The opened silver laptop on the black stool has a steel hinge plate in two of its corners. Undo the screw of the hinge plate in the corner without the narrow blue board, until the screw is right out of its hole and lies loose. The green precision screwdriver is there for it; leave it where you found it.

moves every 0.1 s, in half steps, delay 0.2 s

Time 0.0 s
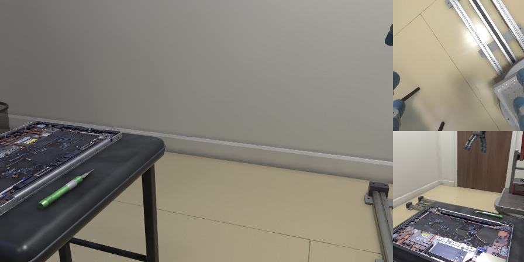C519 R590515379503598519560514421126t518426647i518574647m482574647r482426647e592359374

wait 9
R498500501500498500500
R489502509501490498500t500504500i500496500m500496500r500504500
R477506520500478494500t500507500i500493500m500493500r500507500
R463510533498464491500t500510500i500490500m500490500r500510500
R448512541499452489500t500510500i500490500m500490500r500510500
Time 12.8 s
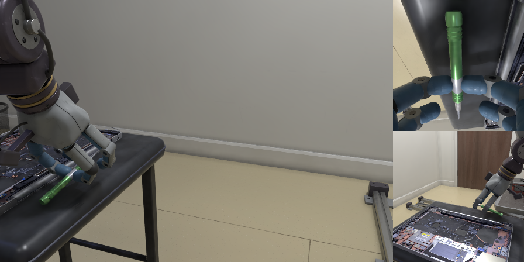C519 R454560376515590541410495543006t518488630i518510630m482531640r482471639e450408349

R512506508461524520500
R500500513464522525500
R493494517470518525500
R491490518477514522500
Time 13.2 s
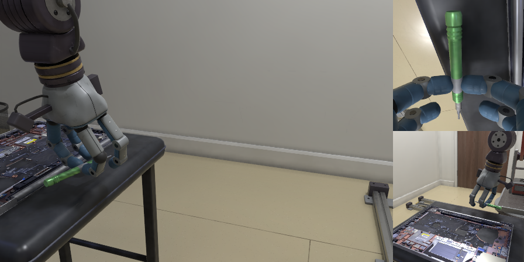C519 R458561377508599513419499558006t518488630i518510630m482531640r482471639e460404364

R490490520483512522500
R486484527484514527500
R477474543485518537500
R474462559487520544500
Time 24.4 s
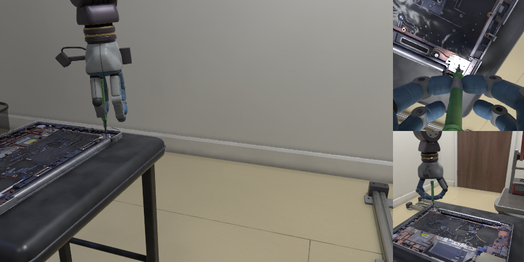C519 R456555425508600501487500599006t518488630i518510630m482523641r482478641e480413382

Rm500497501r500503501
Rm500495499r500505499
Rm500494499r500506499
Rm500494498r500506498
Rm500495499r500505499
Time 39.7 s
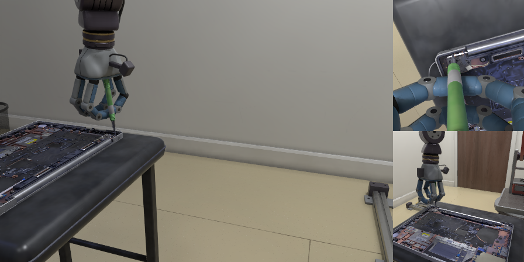C519 R449557428492599508429500430000t519495628i518504627m482505632r482495632e481413383

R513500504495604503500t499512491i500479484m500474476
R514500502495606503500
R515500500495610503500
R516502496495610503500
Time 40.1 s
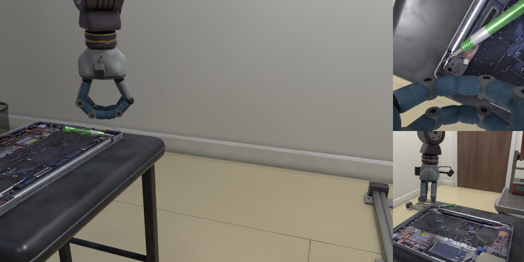C519 R452557429497600509400497500000t518495628i518504628m482505632r482495632e481413383

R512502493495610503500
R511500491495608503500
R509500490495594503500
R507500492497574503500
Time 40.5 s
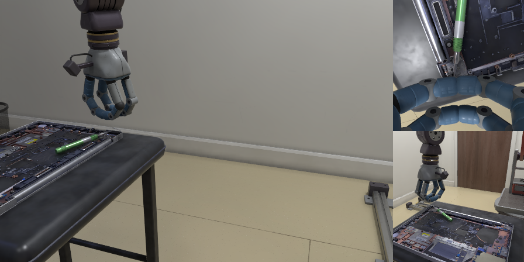C519 R455557427502600506432497573000t518495628i518504628m482505632r482495631e481414383

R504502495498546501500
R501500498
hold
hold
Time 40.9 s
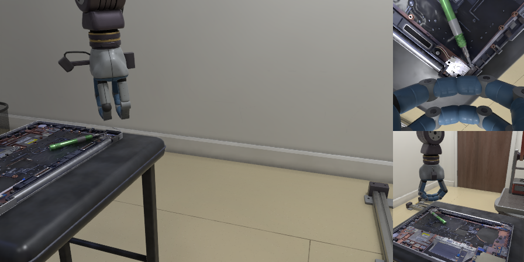C519 R456557426503600504463497593000t518495628i518504628m482505632r482495631e481414383

R500500500500500500500
R494498498501498498500t501511491i500480485m500475478r500525478
R483494495502492494500t501504496i500490493m500486487r500514487
R470492489505482489500t500494501i500504500m500503496r500497496
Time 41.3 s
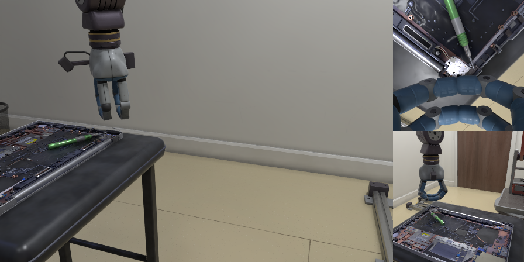C519 R456557426503600504463497593000t518494628i518504628m482505632r482495631e481413383

R459490484509474484500t500490503i500512502m500511499r500489499
R451494482510470480500t500491503i500512503m500511501r500489501
R451504484511468478500
R458514486510472480500
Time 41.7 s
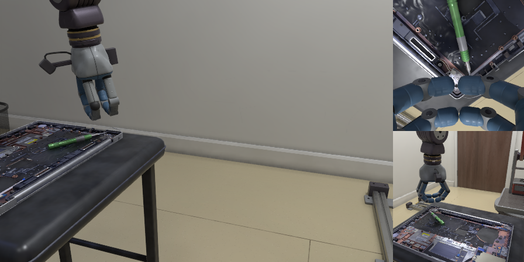C519 R448555424513599511447498585011t518485630i518513629m482513630r482487629e473414376

R470512489508480486500
R481506494507486492500
hold
R498502499501498498500
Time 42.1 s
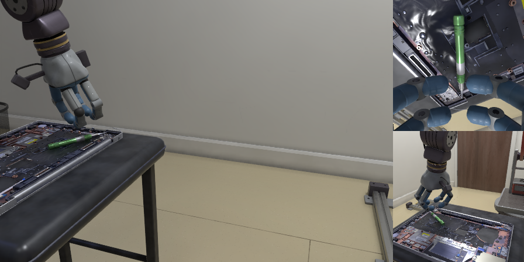C519 R441557422521596519434500575017t518483631i518516630m482516631r482484630e466420370

hold
hold
R501508502495502503500
R505518506488502507500
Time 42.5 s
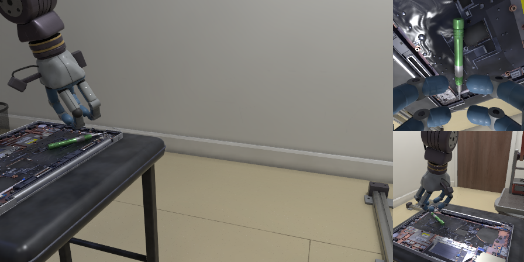C519 R441557422522596520433500574017t518483631i518516630m482516631r482484630e466421369

R508528509480502511500
R505530510478502512500
R506528508482502511500
R503522505489500509500
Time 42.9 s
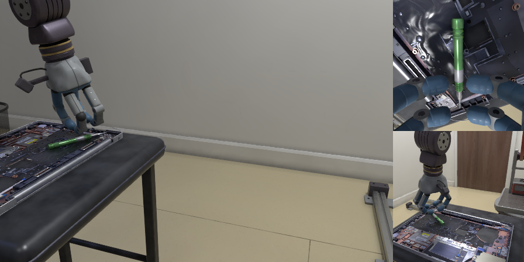C519 R442563423516598507434505575017t518483631i518516630m482516631r482484630e471428373

R501520502494500505500
R502518501
R502510501
R502504501
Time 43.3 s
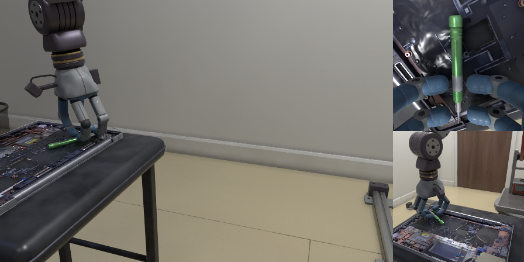C519 R442567423512599502434507575017t518483631i518516630m482516631r482484630e474434374

hold
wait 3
R500502500
R500504500
R500504500
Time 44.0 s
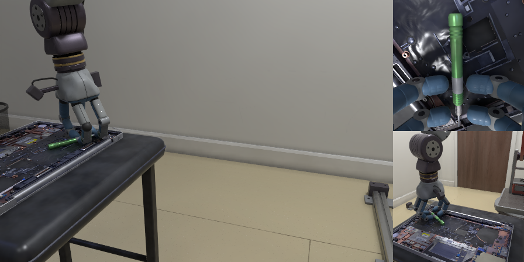C519 R443568423512599502434507575017t518483631i518516630m482516631r482484630e474434374

R500504500
Ri500501501r500499501
hold
hold
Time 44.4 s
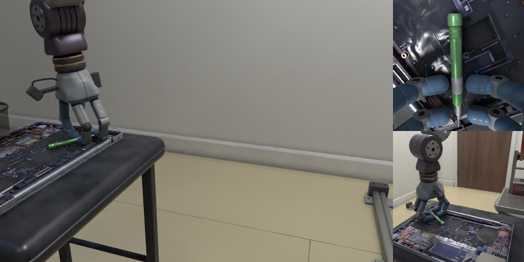C519 R442568424512599502434507575017t518483631i518516630m482516631r482484630e474435374

Ri500502501
Rr500499502
Rt500502500i500500501m500498500r500501501
Rt500505500i500496501m500495500r500504501
Rt500505500
Rt500504500i500495500m500495500r500505500
R502502499t500504500i500495501m500495500r500505500
Rt500498500i500501501m500495500r500505500
Ri500501500m500495500r500505500
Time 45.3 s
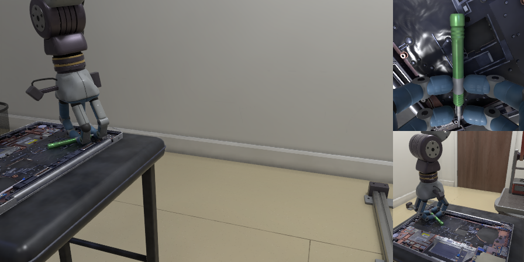C519 R442568424512599502434506575008t518488631i518512630m482511631r482488631e474435374

Rt500501499i500499500m500499500r500501500
Rt500505498i500495498m500496498r500504498
Rt500505498i500493497m500495497r500505497
hold
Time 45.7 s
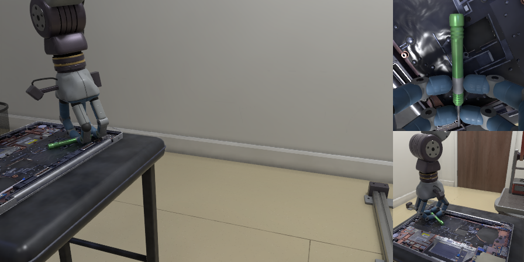C519 R442568424512599502434506575008t518488631i518512631m482509631r482491631e474434374

Rt500504498i500494497m500494496r500506496
Ri500493497m500493496r500507496
Rt500505497i500493496m500505503r500495503
hold
hold
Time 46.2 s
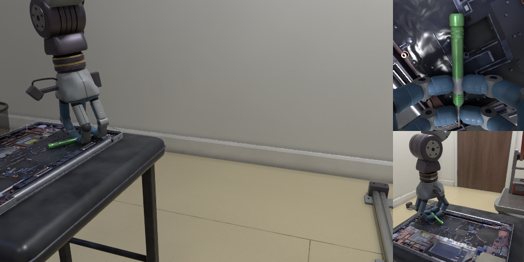C519 R442568424512599502434506575006t518489631i518511630m482509631r482491631e474435374

Ri500493497m500506503r500494503
Rm500506503
hold
Rm500506503r500494503
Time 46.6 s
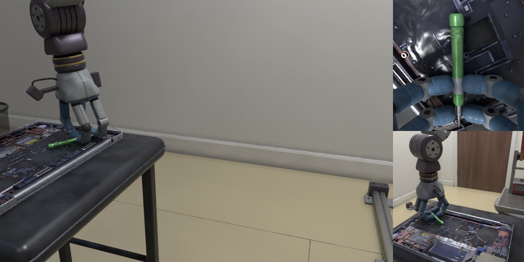C519 R442568424512599502434506575006t518489630i518511630m482513634r482488632e474435374

hold
hold
hold
R501502498504500495500
R501502498507500490500
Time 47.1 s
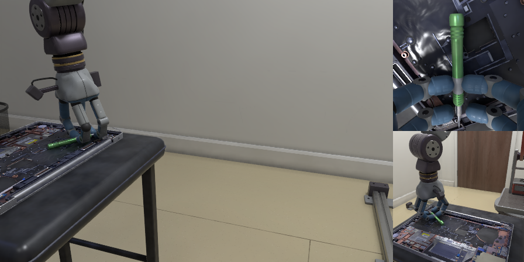C519 R442568424512599502434506575006t518489630i518511630m482515635r482487633e474434374

R501502496511500484500
R501500496516500482500
R501498496519498478500m500506502r500494502
R499498498519498476500m500506502r500494502
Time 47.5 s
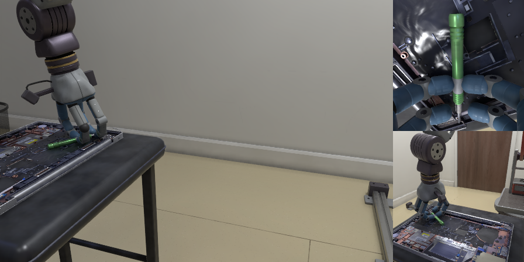C519 R443567424522597510435507575006t518489630i518511630m482519637r482484635e471436370

R499496498519498476500m500506502r500494502
R499498498518498480500m500506502r500494502
R500498500515498486500m500506502r500494502
R500500500509500490500m500506501r500494501
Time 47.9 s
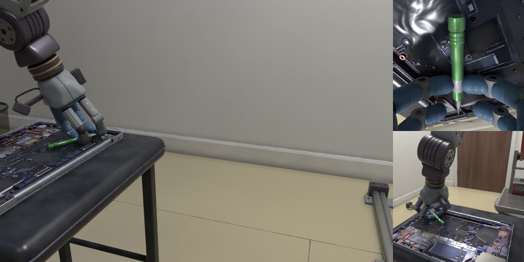C519 R443566424537590523435507575006t518489630i518511630m482526639r482477637e466441364

R500500500504500493500
hold
Rr500498502
R501502498
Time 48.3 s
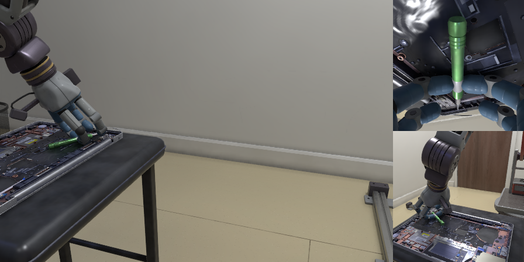C519 R443566424541587526435508576006t518489630i518511630m482531640r482471638e466443362

Rr500498501
hold
R500496500
R500484500
R500476500
R500474500
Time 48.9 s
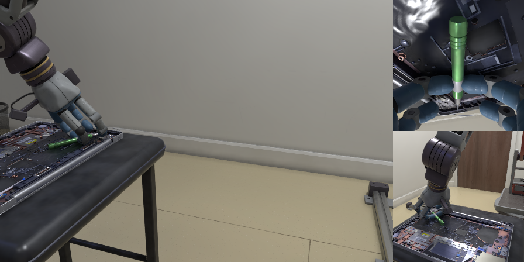C519 R443565424541587527435508576006t518489630i518511630m482531640r482469640e465441363

R500482500
R500490500
hold
hold
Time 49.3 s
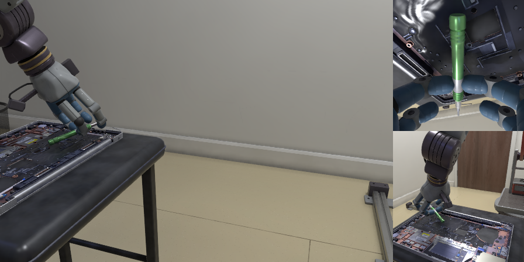C519 R443561424541587527435508575006t518489630i518511630m482531640r482469640e464436364

hold
R493498510501492502500
R488494519501482502500
R484492525501476502500
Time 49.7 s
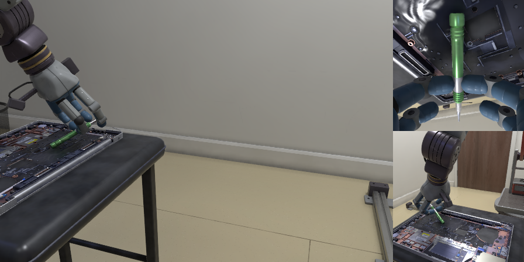C519 R442560424540587528433507574006t518489630i518511630m482531640r482469640e464435364

R484492527503472503500
R484494527503470503500
R481496528503472505500
R481502528503472505500
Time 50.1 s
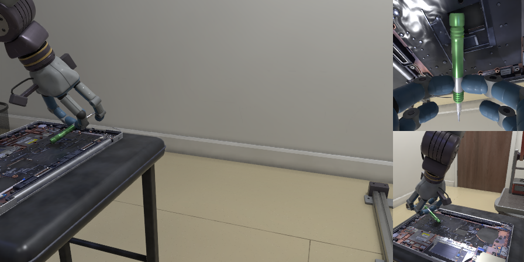C519 R439559430532587537420505559006t518489630i518511630m482532640r482469640e464432365

R484504527503472505500
R484508525503472503500
R485510523503474503500
R492516514501484502500
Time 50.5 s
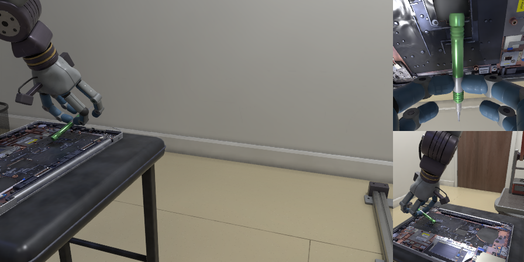C519 R435559436521588544409501541006t518489630i518511630m482532640r482469640e465432366

R496520507
R498518501
R500514500
R500506500
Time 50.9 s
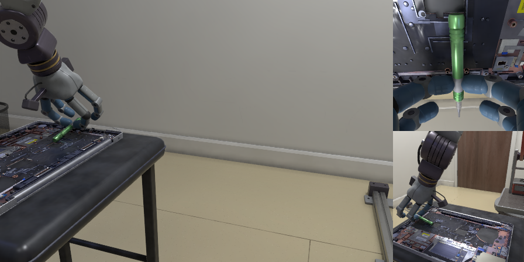C519 R433563438517588545406500535006t518489630i518511631m482532640r482469640e467437366

hold
hold
Rt500503498i500496498
hold
R500502500
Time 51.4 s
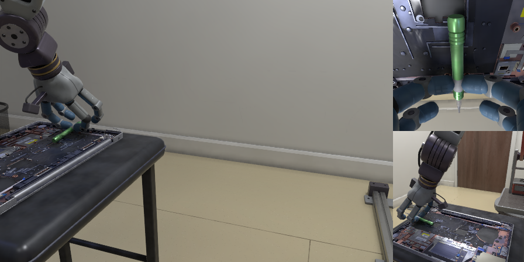C519 R433564438517588545406500535006t518489630i518511631m482532640r482469640e467438366

R500506500
R501506498
R501508498t500502499i500497499
hold
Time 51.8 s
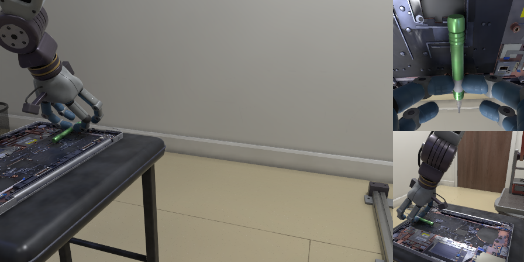C519 R433564438517588545406500535006t518489630i518511630m482532640r482469640e467438366

hold
hold
Rt500494502i500501501m500504496r500496496
Rt500494501m500501491r500499491
